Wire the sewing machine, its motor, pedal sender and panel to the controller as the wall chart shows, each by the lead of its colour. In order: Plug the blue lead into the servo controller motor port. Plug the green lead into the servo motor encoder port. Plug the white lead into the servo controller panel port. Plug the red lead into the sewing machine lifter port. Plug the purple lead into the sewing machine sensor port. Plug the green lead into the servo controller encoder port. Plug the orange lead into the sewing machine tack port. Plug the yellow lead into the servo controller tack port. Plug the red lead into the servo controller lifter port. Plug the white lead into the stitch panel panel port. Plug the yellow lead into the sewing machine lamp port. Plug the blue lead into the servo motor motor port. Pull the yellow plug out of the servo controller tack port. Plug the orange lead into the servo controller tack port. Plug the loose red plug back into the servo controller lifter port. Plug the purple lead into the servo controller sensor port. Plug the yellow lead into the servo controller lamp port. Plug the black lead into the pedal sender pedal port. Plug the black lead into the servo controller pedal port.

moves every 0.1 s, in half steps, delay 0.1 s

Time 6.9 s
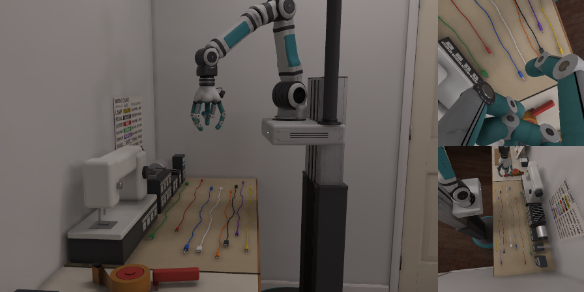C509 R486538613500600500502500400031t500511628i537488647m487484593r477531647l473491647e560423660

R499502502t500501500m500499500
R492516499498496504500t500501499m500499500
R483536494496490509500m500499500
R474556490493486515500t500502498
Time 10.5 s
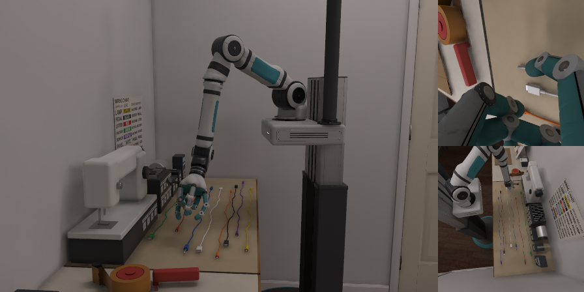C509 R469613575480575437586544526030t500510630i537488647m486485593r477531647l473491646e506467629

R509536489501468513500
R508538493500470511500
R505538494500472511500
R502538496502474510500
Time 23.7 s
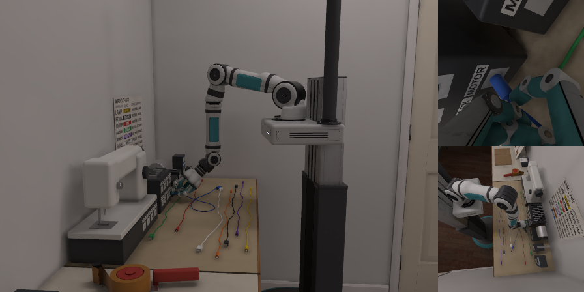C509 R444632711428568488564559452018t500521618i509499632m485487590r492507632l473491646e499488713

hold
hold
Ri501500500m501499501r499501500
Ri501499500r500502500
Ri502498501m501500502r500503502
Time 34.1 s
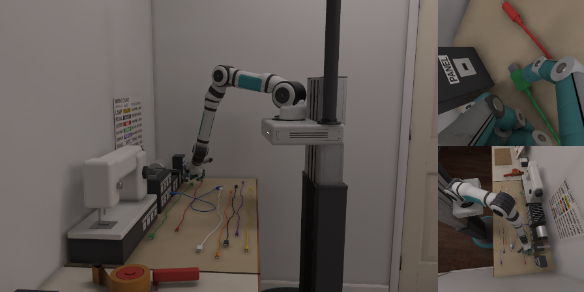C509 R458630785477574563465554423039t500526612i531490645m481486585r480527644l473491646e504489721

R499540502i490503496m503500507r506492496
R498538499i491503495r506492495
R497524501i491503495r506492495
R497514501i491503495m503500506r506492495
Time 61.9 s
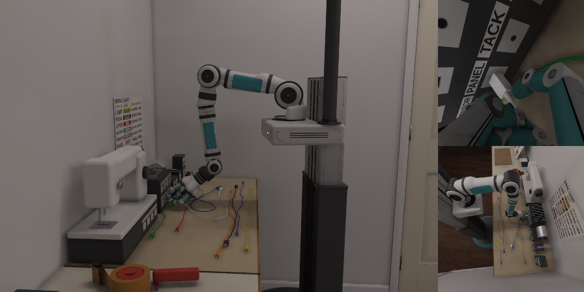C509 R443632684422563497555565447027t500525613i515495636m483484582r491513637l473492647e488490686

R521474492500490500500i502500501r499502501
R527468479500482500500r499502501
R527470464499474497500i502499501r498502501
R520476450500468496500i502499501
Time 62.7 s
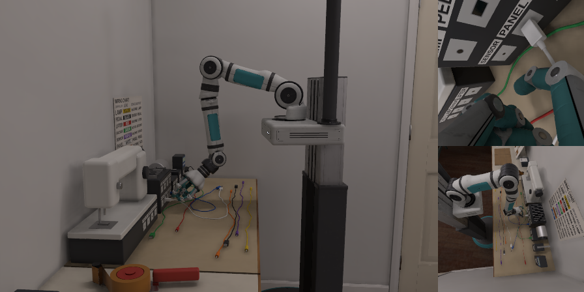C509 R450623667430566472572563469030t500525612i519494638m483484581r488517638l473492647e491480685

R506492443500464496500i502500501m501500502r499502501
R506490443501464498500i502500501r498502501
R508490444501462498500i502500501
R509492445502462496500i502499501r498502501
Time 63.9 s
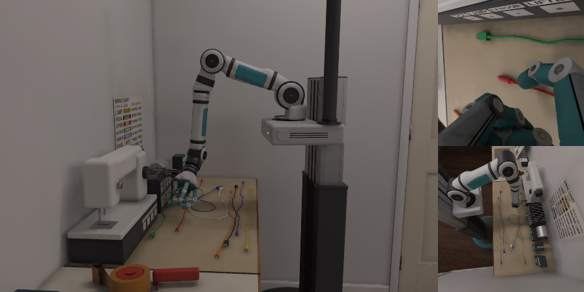C509 R455621631473572436576557533034t500525611i525492641m484484581r484522641l473492647e491476670

R506514452501470498500i502500501
R504522462501474498500i502499501r499502501
R503530473501480498500i502499501r499502501
R502530486502488501500i502499501r499502501
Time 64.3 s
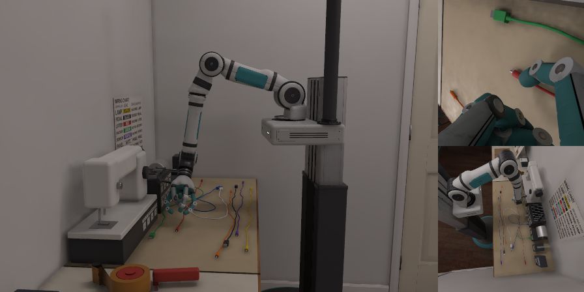C509 R456625620490574433567555550036t500526612i527492642m484484581r482524642l473492647e490480663

R502524495500494500500i502499501r499502501
R503512499i502499501r498502501
Ri502499501m500500502
Ri502499501r498502501
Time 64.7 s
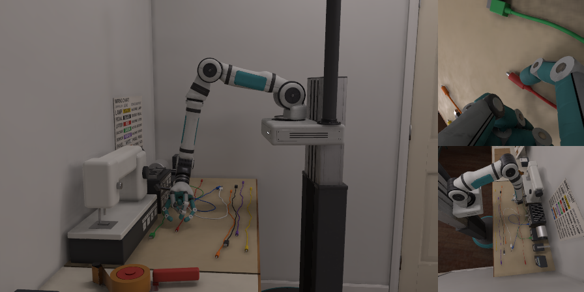C509 R456630618494574433564554554038t500525612i529490643m484484580r481527644l473492647e488485662

Ri502500501m500500502
R502498501i507498503m504499512r497504503
R500498496500498500500
R500498491500494500500m504499512
R501498492
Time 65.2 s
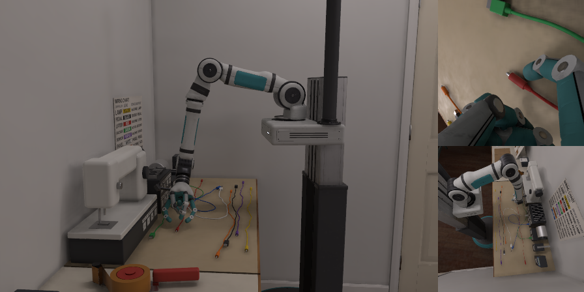C509 R456630617495574433564554555042t500525613i535488646m483483583r478531646l473492647e488486661

hold
hold
hold
hold
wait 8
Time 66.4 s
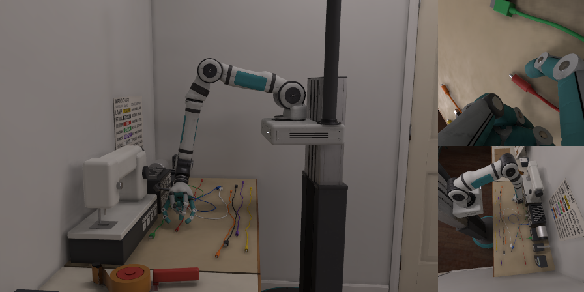C509 R456630616496574433563554556042t500524613i536488646m483482584r477531647l473492647e488486661

R501496503m501500502
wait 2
Rm500500502
hold
Rm500500502
Ri499500500r501500500
Rm500500502
Ri498501500r501498500
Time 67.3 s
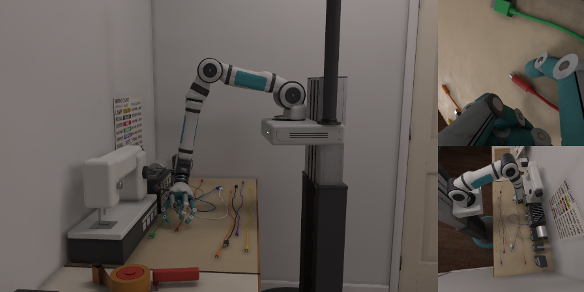C509 R456630616496574433563554556043t500525612i536488646m482483581r478531647l473492647e488485661

Rm500500502
hold
Ri498501500r501499500
Rr501499500
hold
Ri498500499r501499499
Rr501499499
Ri498500499r501499499
Ri498501499m500500502r501499499
Rr501499499
R503502503i490503496m503500509r506491496
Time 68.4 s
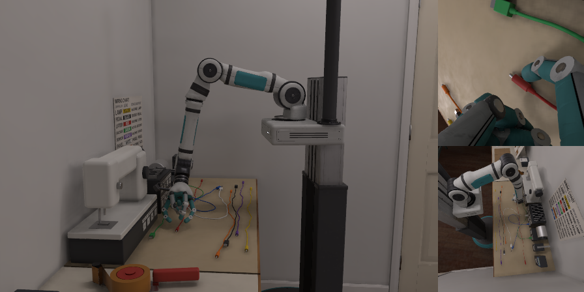C509 R456630616496574433563554556040t500526611i531490645m482483581r480527645l473492647e488485661

R504522502i490503496
R502542501i490503496r506492496
R502540501i491503495m503501508r506492495
R502526501i491503495r506492495
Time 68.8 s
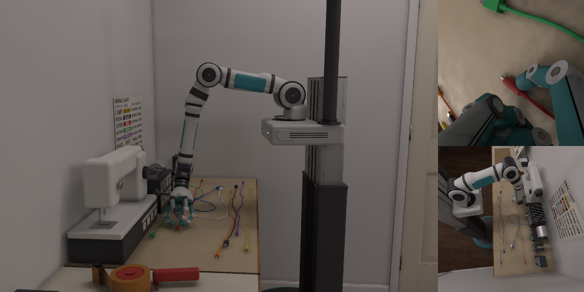C509 R456637616496574433563554556032t500525612i520493640m483482583r487518641l473492647e486492661

R502516501i491503495r506492495
R502510501501500503500i491503494r506493494
R502508501i492503494r505493494
R504506502i492503494r505493494
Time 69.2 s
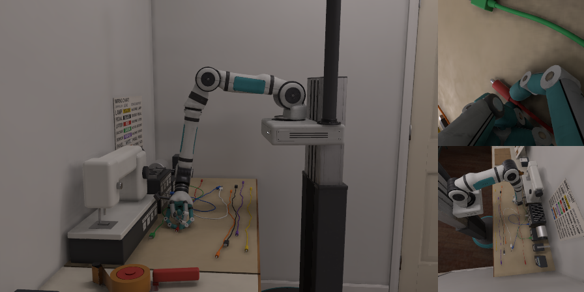C509 R456640616495575433562554556024t500525612i510496634m483483583r493509634l473492647e486494660

Ri492503493m503501509r505493493
Ri493504493
R502496501i493505493r506495494
R502490501
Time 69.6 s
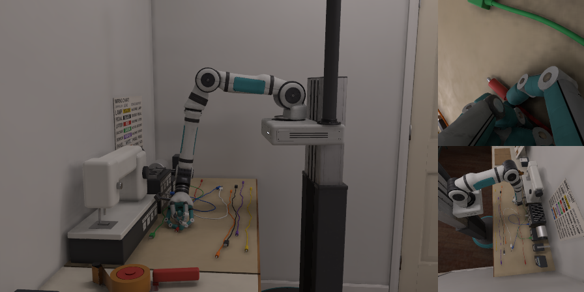C509 R456640616495575434562554556023t500525612i508496632m483483583r493506632l473492647e486495660

R501482503r506496495
R501476503
R501472503
R501474503
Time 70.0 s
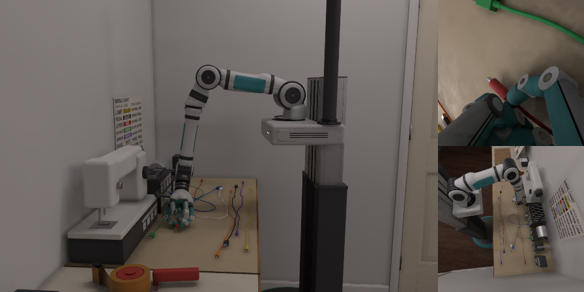C509 R456636616495575434562554556023t500525613i508497632m483482582r493506632l473492647e486491660

R503484503
R501492503
hold
hold
R500488500500508500500m505500510
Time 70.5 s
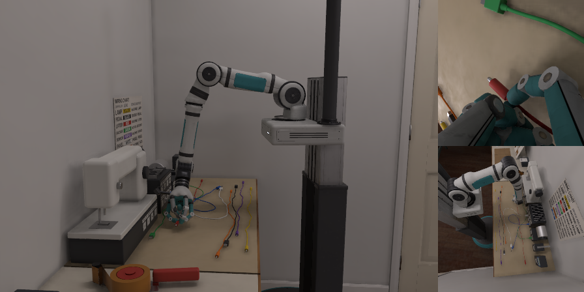C509 R456634616495575434562554556023t500525612i508497632m483483583r493506632l473492647e487489661

R500480500500514500500
R502472501500522500500
R502470505500528500500
R504470511502534501500
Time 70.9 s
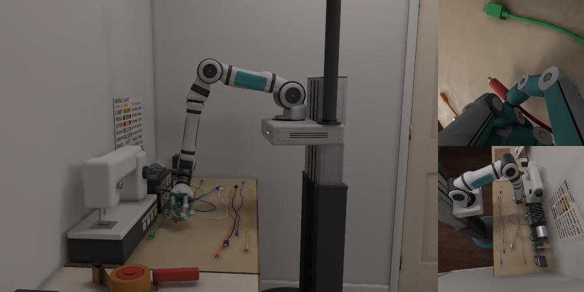C509 R456630616487575435569554548023t500524614i508497632m483482582r493506632l473492647e489483660

R504472515503538499500
R504476521501538498500
R504482526500538500500
R503490528502540501500
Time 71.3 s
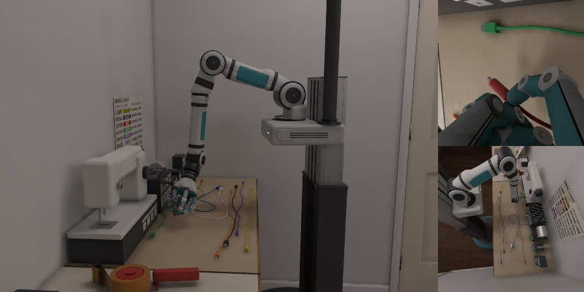C509 R456625620471576441580553528023t500525613i508497632m483482583r493506632l473492647e491476659

R501492527503540499500
R502494529501538498500
R502496529500538500500
R500498529502540501500
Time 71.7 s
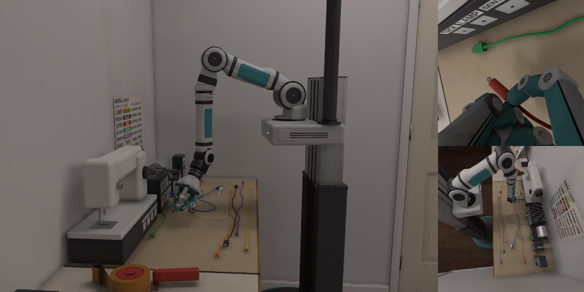C509 R455624625458576451585552508023t500524613i508497632m483482583r493506632l473492647e492474657

R499500526503540499500
R497502525501538498500
R497502527501538498500
R493504525501540498500
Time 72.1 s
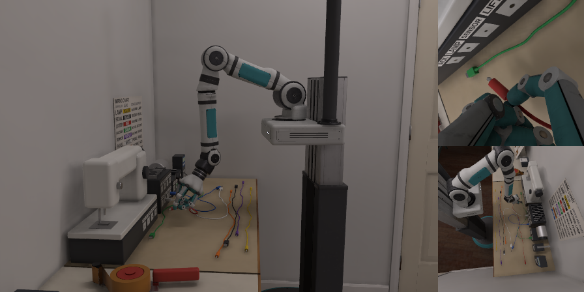C509 R454624632445577467584551481022t500524613i508497632m483482583r493506632l473492647e493474653

R489506524503540499500
R487510520502540501500
R482512516500538500500
R479512513501536498500
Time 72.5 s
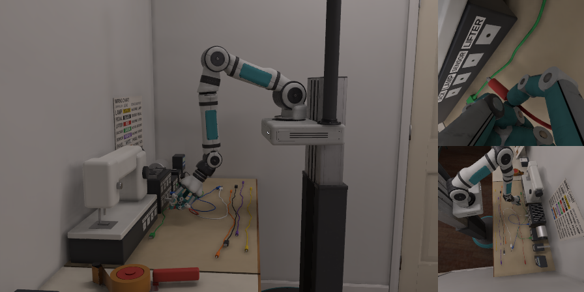C509 R452626637439578485575551458023t500524613i508497632m483482583r493506632l473492647e494476647

R479512508501534498500
R482512505501530498500
R485510504500524500500
R487508505500516500500
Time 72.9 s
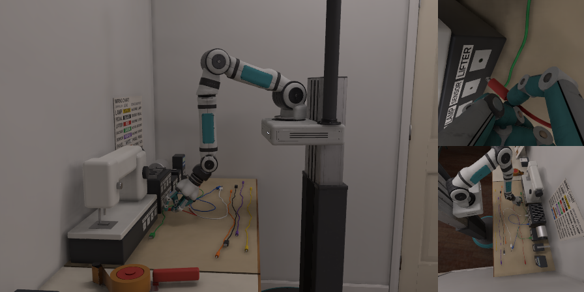C509 R447629639438579499564550441022t500524613i508497632m484482583r493506632l473492647e494479642

R489506504500510500500
R495504502500506500500
hold
hold
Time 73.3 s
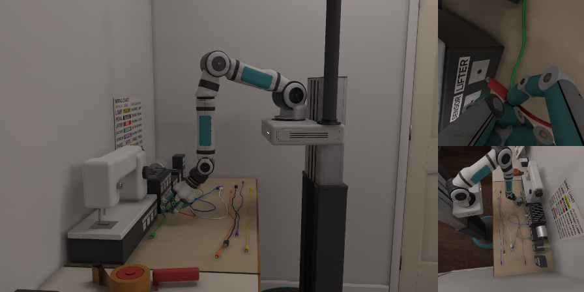C509 R445631639438579504560550437022t500524613i508497632m484482583r493506632l473492647e494480641

hold
R497498503
R492500503501500503500
R490502502
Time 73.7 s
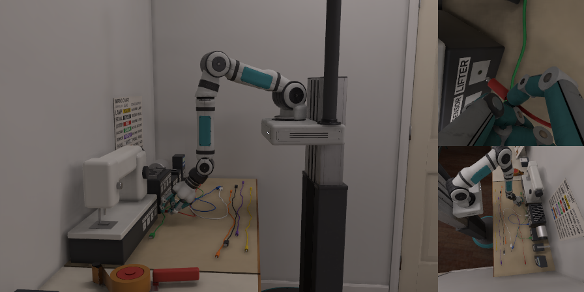C509 R444631639438578504559550437022t500524613i508497632m484482583r494506632l473492647e494481641

R491502500501500503500
R491500500
R491500500
R492498503
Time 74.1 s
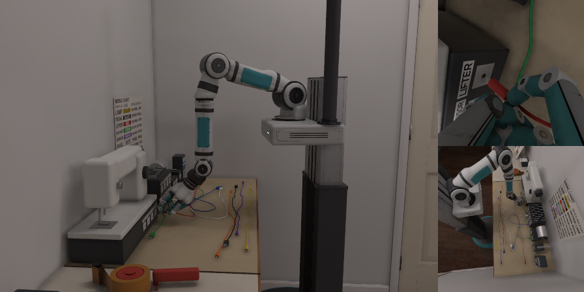C509 R442631639437578504559551437022t500524613i508497632m484482583r494506632l473492647e493482641

R492498503
R492496503
R490496502
R488494503
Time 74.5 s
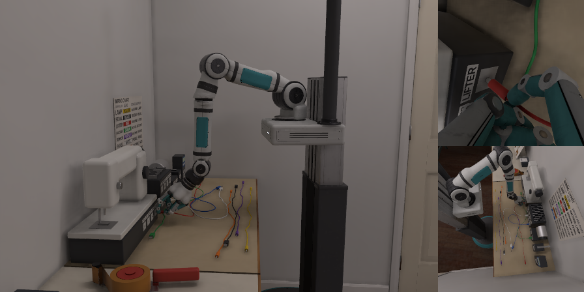C509 R440631639437578504559551438022t500524614i508497632m484482583r494507632l473492647e493482642

R488496503
R490496502m504501510
hold
hold
R489498504499490508500
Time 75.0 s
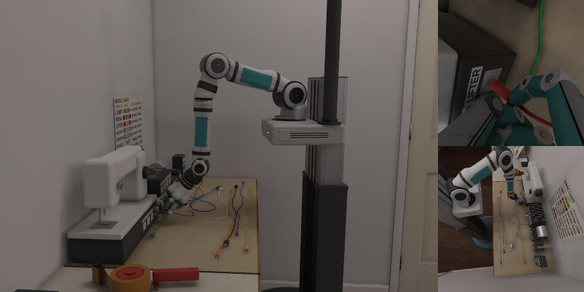C509 R439631640437578504559551438023t500524613i509499632m484482583r495508632l473492647e493482642

R485496504498478514500
R482496505499474517500r504493495
R480494504499474517500
R481496503498480514500
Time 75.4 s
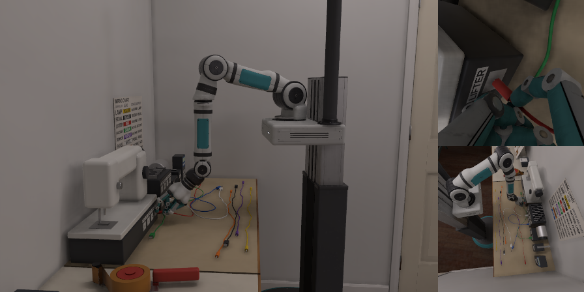C509 R437631640431572495563556446023t500524614i510500632m484482582r494509633l473492647e490485647

R481492503498486510500
R481490503
hold
R484496502498500504500
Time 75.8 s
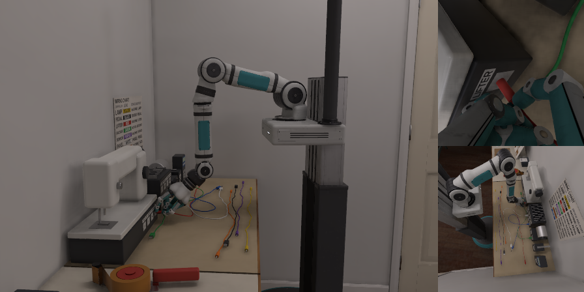C509 R437630640429569488565559452024t500524613i510503631m484482583r494511633l473492647e490486650

R483500499
hold
R484496502
R493496501
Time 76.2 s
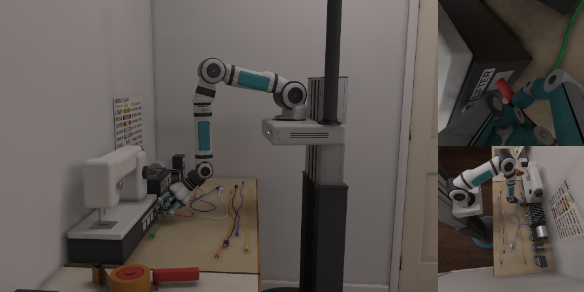C509 R437631640429569488565559452024t500524614i510503630m484482583r494511633l473492647e489486649

R500498500
R504498500
R506498501
R506498501
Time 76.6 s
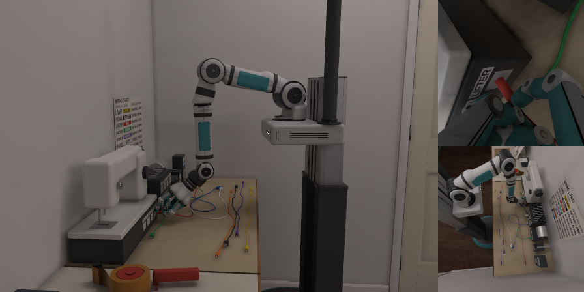C509 R437631640428568488564559451023t500524613i509501631m484482583r493508633l473492647e489486649

hold
Ri492503494
Rr507496495
Rm501500503r506495495
Ri495502496r504497497
R506498501m501500503
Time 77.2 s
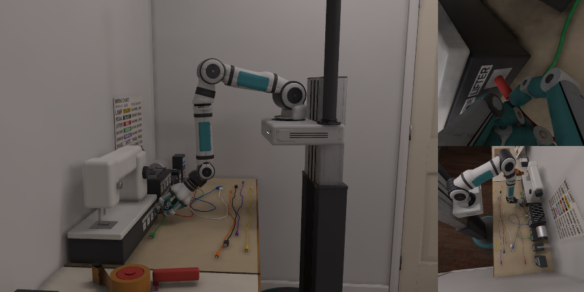C509 R438631640428568488564559451023t500524614i509499632m484482581r493507633l473492647e489487649

R509498500m501500503
R509500500
hold
hold
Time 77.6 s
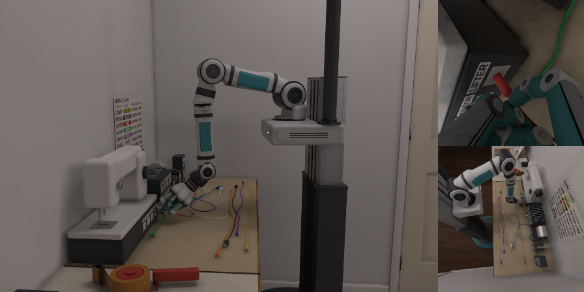C509 R439631639428568488564559451023t500525612i508499631m484483582r492506633l473492647e489487648

hold
Ri501500500m501500503r499501500
Ri501499500r500501500
Ri501498501m501500503r501502500
Ri502498502m501500503r500503502
Rr500503502
Ri502499502r500503502
Ri502499502r499503502
Ri502499502
Ri502499502r499502502
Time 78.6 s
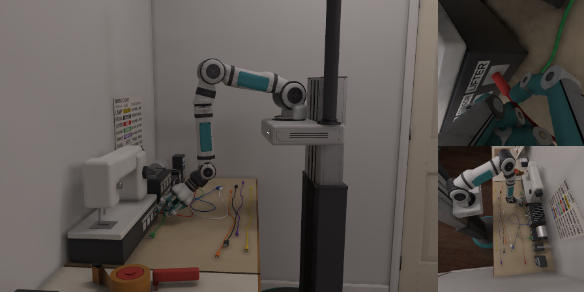C509 R439631639428568488564559451025t500525612i511497634m484483580r492511636l473492647e489487648

Ri502499502r499502502
Ri502499502r499502502
Ri502499502m501500503r499502502
R504496502500498500500i502499501m501500502r499502501
R518484499500496500500i502499501r499502501
R535472496500492500500i502499501r499502501
R557468486501484498500i502499501r499502501
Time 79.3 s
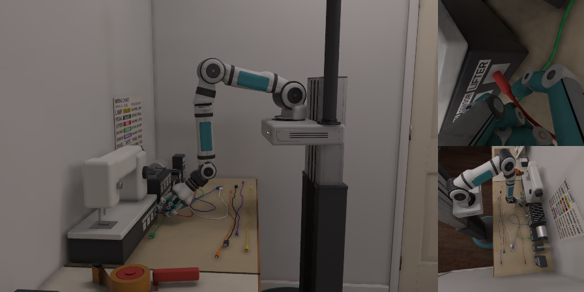C509 R441629639428568487565559453028t500525612i515495637m484483580r490514639l473492647e490484648

R575468479501474498500i502500501r498502501
R587474471499468497500i502500501
R594482467499464497500i502500501r498502501
R592488462501460498500i502499501
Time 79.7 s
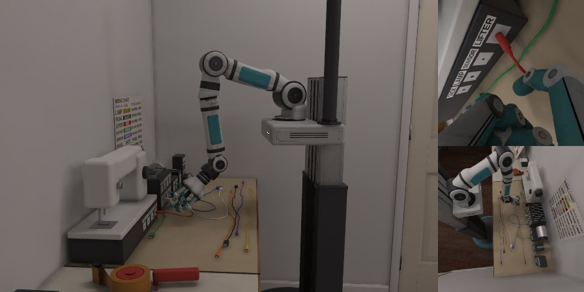C509 R455624634432569476573559464029t500525612i517495638m484483579r489516640l473492647e492479648

R590492461502460496500i502499501r499502501
R588494461502460496500i502499501r499502501
R588494461501460498500i502499501m500500502r499502501
R587496462501460498500i502499501m500500502r499502501
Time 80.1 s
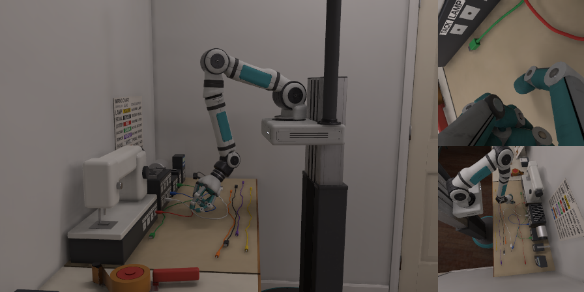C509 R476622624445571457581557490031t500525611i519494639m484483579r487518641l473492647e493477646

R587496462502460496500i502499501r498502501
R590496461502460496500i502499501
R595498459501462498500i502500501r498502501
R594504461501464498500i502500501
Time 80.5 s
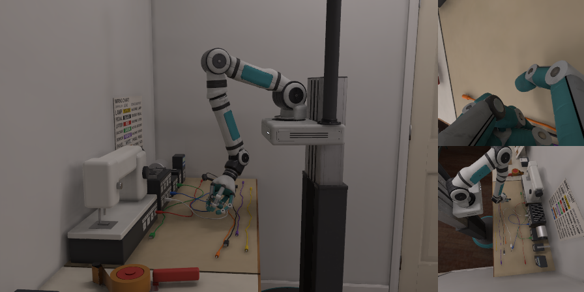C509 R495621615460573445582556515033t500526611i521493640m484483579r486520641l473492647e495478639

R586510464501468498500i502500501r499502501
R567522473501474498500i502499501r499502501
R546530481501480498500i502499501r499502501
R526532490501488498500i502499501r499502501
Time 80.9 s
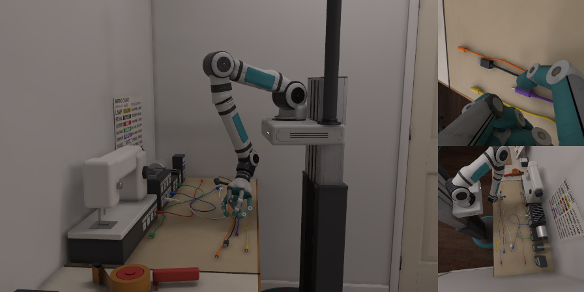C509 R512625607474574439577555533034t500526611i523493641m484483579r484522643l473492647e497484630

R512528497500494500500i502499501r498502501
R504516502i502499501
Ri502499501r498502501
Ri502499501
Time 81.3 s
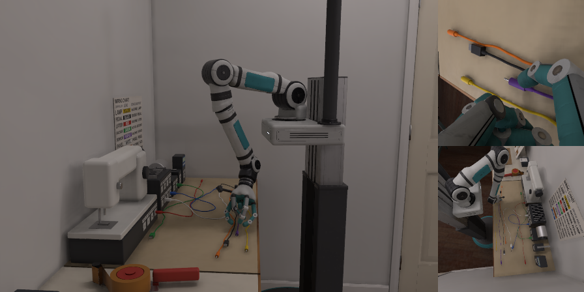C509 R514630606476574438576554536036t500526611i525492642m484483579r483524643l473492647e496489629

Ri502500501r499502501
Ri511497504m504500514r495507503
R501498498
R500496496498498499500
R499496497
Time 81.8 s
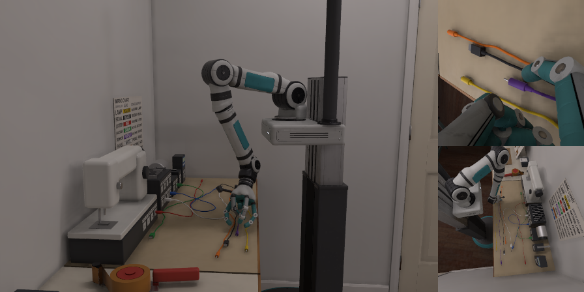C509 R514630606476574438576554536041t500525613i535489646m484482581r478530647l473492647e496488629

R499498502500500500500
hold
R502498501
hold
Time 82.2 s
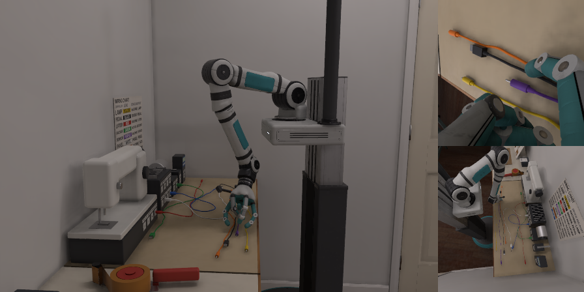C509 R514630606477574437576554536042t500525613i536488647m484482582r477531647l473492647e496488629

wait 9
Rm501500502
hold
Rm501500502
Rm500500502
hold
hold
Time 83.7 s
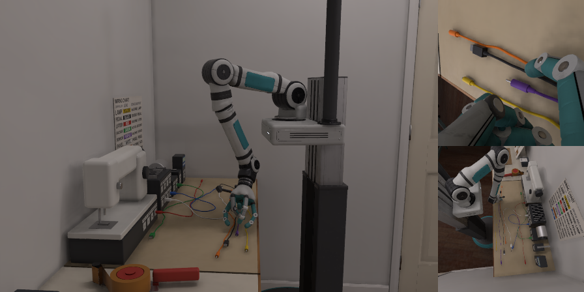C509 R514630606477574437576554536042t500526611i536488647m483483579r477530647l473492647e496488629

Ri499500500m500500502r500499500
hold
Ri498501500r501499500
Rr501499499
Ri498501499m500500502r501499499
Rr501499499
Ri498500500m500500502r501499500
Ri498500499r501499499
hold
Rr501499500
Ri498501499r501499499
hold
R503502503i490503496m502500509r506492496
R503522503i490503496r506492496
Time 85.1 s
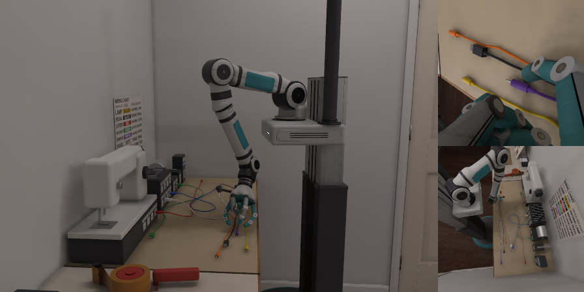C509 R514630606477574437576554536040t500526611i530490645m483483579r480527644l473492647e496488629

R503540503i490503496r506492496
R503538503i491503495m503500509r506492495
R503526503i491503495m503500510r506492495
R501516503i491503495r506492495
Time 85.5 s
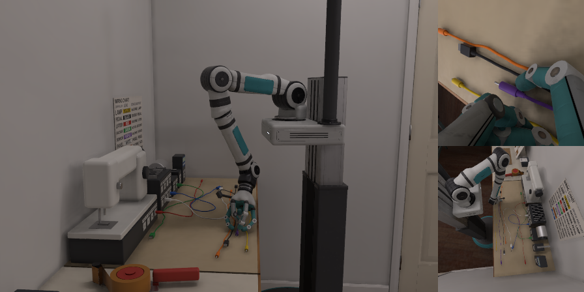C509 R514637606477574437576554536031t500525612i518494639m483482581r488517639l473492647e494497628

R504512502i491503494m503500509r505493494
R502508501i492503494r505493494
R502508501i492503494r505493494
Ri493503493r506494493
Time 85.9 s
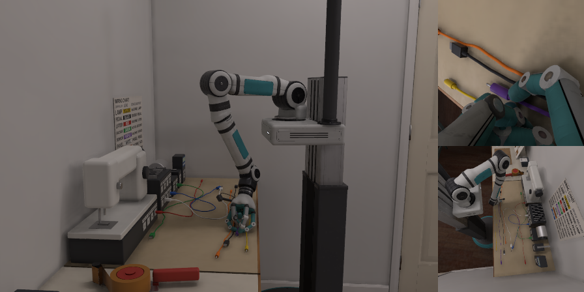C509 R514639606477574437576554536025t500525612i509496633m483482582r492509633l473492647e494499628

R502504501i493505493r506495493
Ri494507493r508496493
hold
Rr508497495
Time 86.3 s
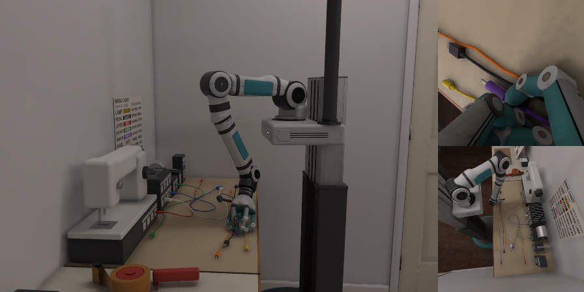C509 R514640606477574437576554536023t500525613i507495631m483482581r493506631l473492647e494499628

hold
R500498500
R500492500
R502486501
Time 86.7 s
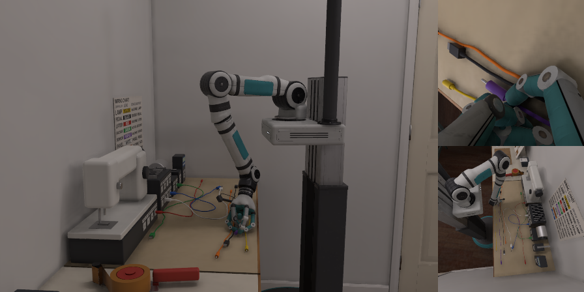C509 R514640606477575437576554536024t500525613i507496631m483482582r493507631l473492647e494499628

R504480502
R504474502
R504474502
R502482501
